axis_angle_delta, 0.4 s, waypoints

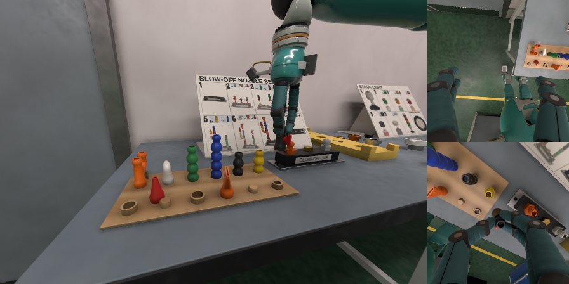R 442 -248 112, 1 -4 -100, 60 -80 4, 6, tips 0 -11 144, 12 11 147, -12 13 146. L 464 246 338, 0 0 -100, 0 -100 0, 126, tips 0 75 145, 12 -74 147, -12 -74 147. Base. Head -16 15. Camera 189 -25 162, 93 -26 -26, -27 -96 0

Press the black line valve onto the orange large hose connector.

right position: 3.6 -6.2 2.1; rotation: -0.14 -0.12 -0.98 15.4; gripper: 0.0; thumb: 0.0 1.9 -1.0; index: 0.0 -1.8 -0.9; middle: 0.0 -1.8 -0.7
left position: 0.0 0.0 0.0
base: 0.0 0.0 0.0
